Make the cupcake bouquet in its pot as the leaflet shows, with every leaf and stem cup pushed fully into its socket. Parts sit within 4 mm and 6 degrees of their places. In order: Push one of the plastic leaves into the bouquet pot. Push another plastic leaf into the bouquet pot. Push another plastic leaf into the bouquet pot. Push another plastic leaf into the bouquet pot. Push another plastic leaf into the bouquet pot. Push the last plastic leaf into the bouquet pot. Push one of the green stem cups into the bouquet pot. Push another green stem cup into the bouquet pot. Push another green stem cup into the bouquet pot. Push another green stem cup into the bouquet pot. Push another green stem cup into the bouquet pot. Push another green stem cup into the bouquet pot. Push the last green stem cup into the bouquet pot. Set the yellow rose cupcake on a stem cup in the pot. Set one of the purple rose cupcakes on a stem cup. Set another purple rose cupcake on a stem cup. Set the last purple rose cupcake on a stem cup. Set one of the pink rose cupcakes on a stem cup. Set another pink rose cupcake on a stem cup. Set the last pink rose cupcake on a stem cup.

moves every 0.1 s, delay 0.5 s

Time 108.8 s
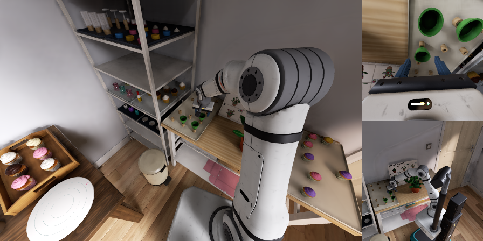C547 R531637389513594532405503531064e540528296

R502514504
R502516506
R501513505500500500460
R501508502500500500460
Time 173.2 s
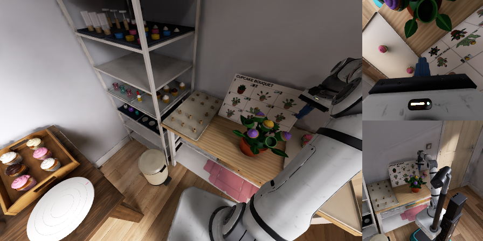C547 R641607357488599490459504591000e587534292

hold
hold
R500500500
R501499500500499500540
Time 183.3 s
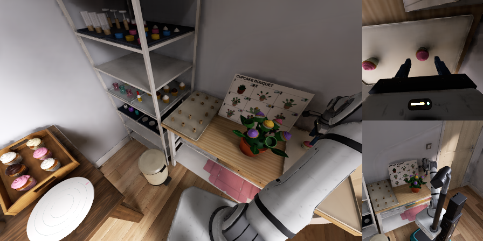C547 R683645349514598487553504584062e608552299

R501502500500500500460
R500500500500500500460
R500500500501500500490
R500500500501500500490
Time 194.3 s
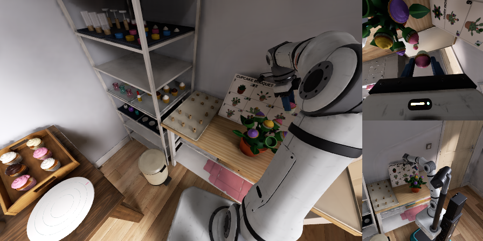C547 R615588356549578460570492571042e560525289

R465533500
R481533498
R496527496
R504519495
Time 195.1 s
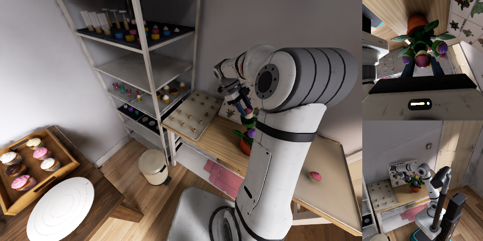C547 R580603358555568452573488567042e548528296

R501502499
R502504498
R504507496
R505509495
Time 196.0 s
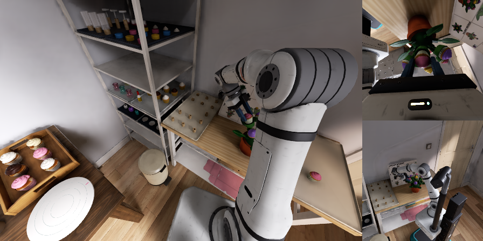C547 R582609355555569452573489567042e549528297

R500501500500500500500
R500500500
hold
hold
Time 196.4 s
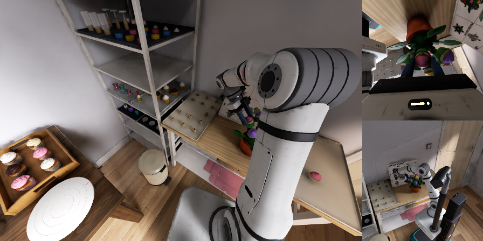C547 R584612354555569453573488568042e549528297

hold
R493492505
R488482509
R494469505502501502500
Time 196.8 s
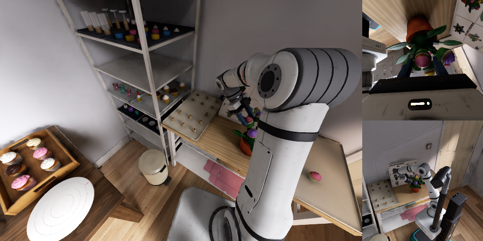C547 R584612354555569453573488568054e549528297

R507459497503503504508
R524458486504504506500
R538466478505505507500
R546477472506505507500
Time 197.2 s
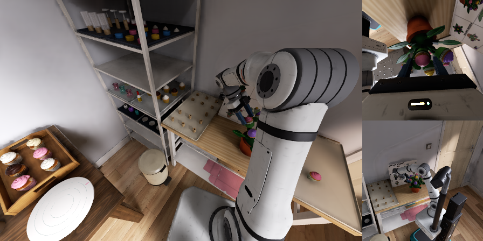C547 R581609356555569453573488568054e548528297

R549486469505505507500
R550497468505504506500
R551506469505504506500
R550514468505504506500
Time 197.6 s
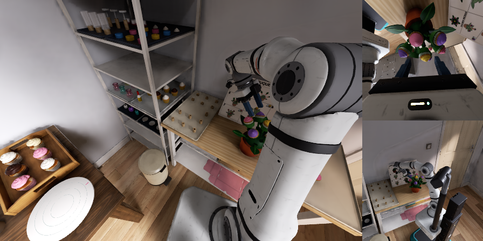C547 R591592351546576454577491563062e553523286

R549521468505504506500
R547528469504504506500
R545533471504504506500
R541538474505504506500
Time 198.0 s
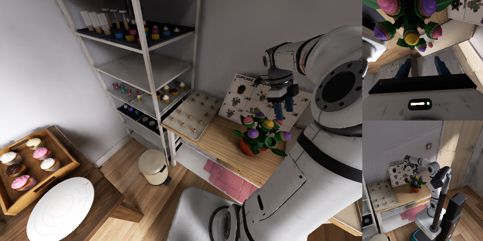C547 R610589340536583458582494558062e557521277

R539541474505504505500
R536544475504503505500
R534547477503503505500
R530550479502502503500
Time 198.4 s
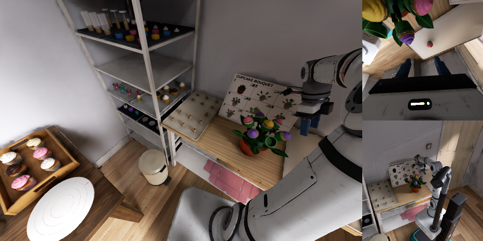C547 R634601325524589462586499551062e566521273

R527550481
R521544484
R515537488
R509529491
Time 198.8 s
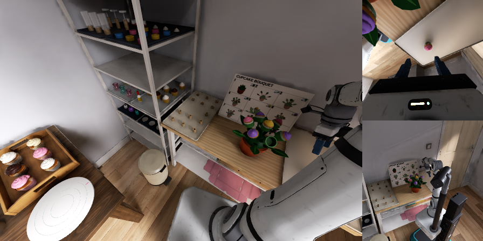C547 R650620314514593466589504546062e578525276

R505521494
R502510497
R500503499
hold
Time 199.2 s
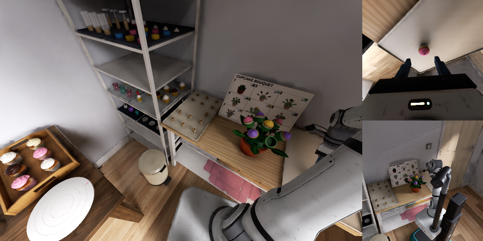C547 R660639307513594467589504546062e589530280

hold
R502509497
R503518494
R503521493
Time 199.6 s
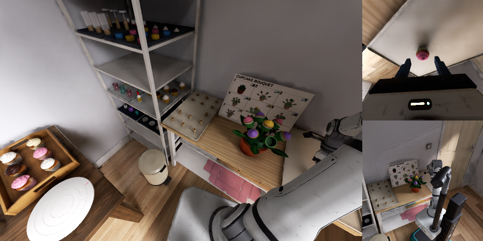C547 R661644306513594467589504546062e592532281

R502517495501500500460
R502511497501500500460
R501505498500500500460
R500502499500500500460
R500500500500500500460
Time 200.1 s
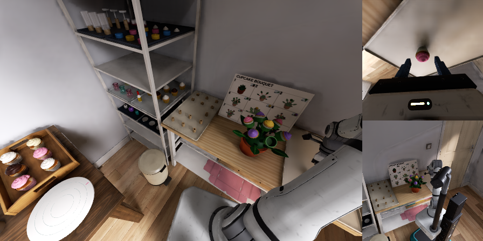C547 R662649304513593467589504546062e595534282

R500500500500500500490
R500500500500500500490
R500500500500500500490
hold
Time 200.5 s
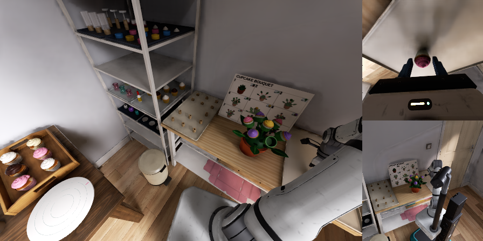C547 R663654303513594468589504546044e597535282

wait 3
R500489500
R499476500
R495464500
R493461500
R495474500
R498491500
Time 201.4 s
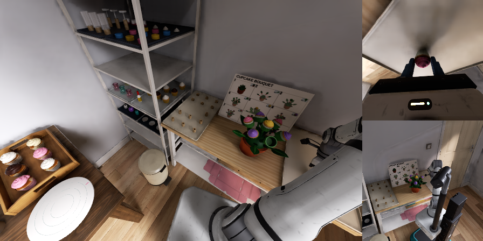C547 R663653303513594467589504546042e596534282

hold
hold
R485479502503507502500
R470459504507515505500
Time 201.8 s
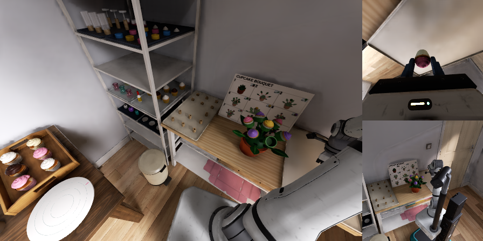C547 R661639303513594468589503546042e589529277

R460455504510522506500
R458464505512526508500
R455470507512527509500
R452472508512527509500
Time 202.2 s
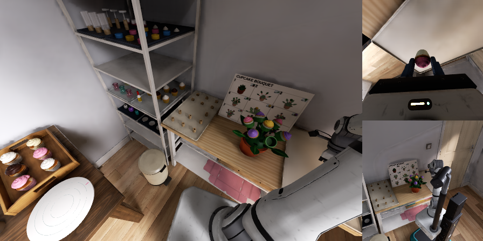C547 R660637303512594468589504545042e586528276

R451474509513528508500
R451476510513528508500
R451477511512528509500
R453479512512527509500
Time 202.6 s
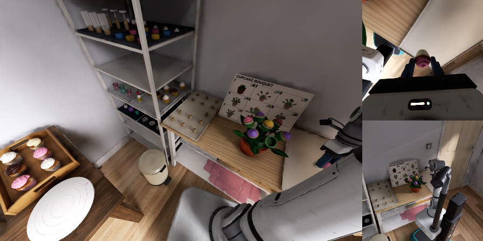C547 R643620304494598482599508514042e573521266

R455482513513527508500
R458486513513527508500
R466495515511523507500
R476504517508518506500
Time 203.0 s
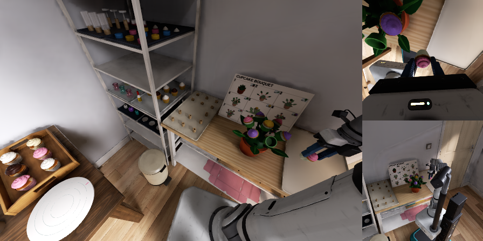C547 R622609307480598505595521476042e557517256

R488510516505510504500
R496513512502504501500
R500509507
hold
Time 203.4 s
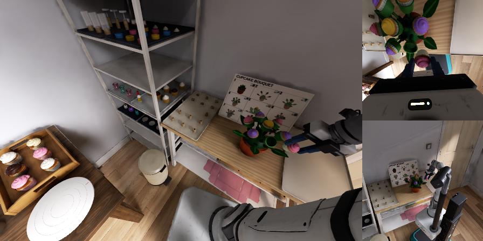C547 R604602312476592531576538447042e542517245

hold
hold
R500502501501500501500
R500504503501499501500
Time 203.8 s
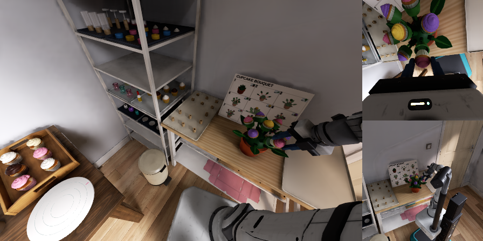C547 R599607318477589539567544440042e542517245

R501507505
R501509507
R500508506
R500507505
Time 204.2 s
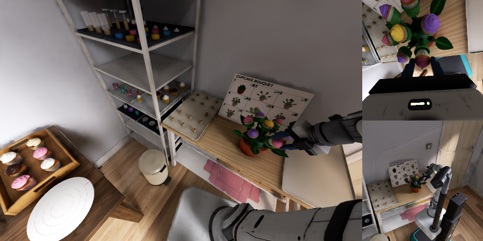C547 R599607318477589540567544440042e542517245

R500504504
R501502503500500500514
R501501501500500500512
hold
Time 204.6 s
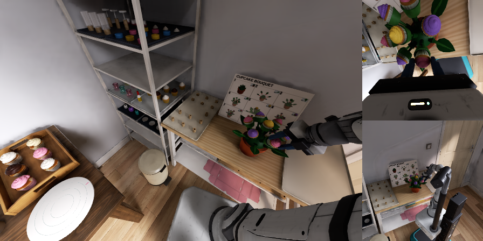C547 R599610320476588540567545441042e545517247

hold
hold
hold
R502491496
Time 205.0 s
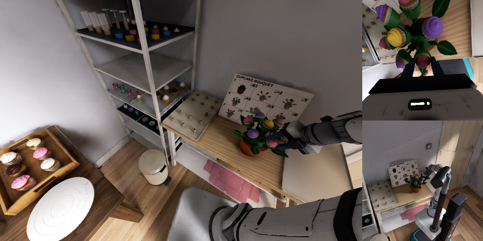C547 R599612322476588540567545441042e547517248

R504481491
R505470485
R505463482500500500526
R503458480
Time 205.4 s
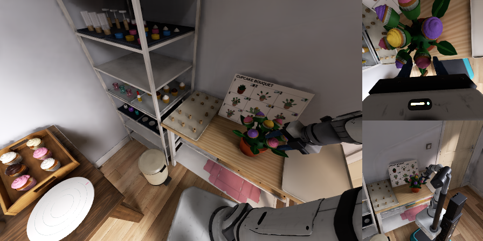C547 R599612322476588540567545441054e547517249

R501457480
R501463486
R501472493
R500484498
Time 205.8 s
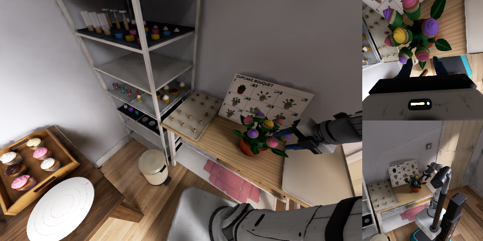C547 R601600316476588540567545441057e541517245

hold
hold
hold
hold
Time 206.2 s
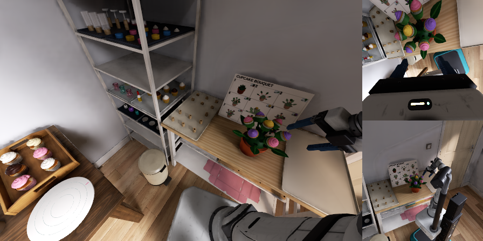C547 R602585310476588540567545441080e534518242

hold
hold
hold
hold
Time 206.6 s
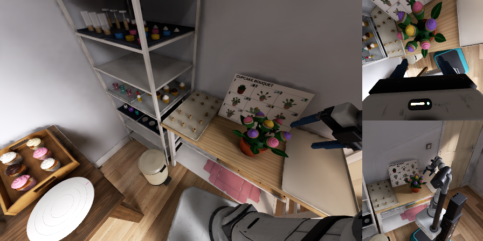C547 R602583310476588540567545441080e534518241

hold
hold
hold
hold
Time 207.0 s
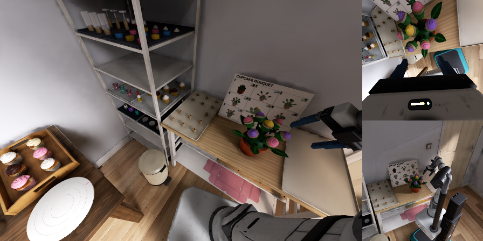C547 R602583310476588540567545441080e534518241

hold
hold
hold
hold
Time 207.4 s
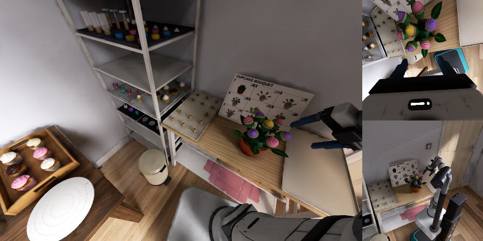C547 R602583310476588540567545441080e534518241

done
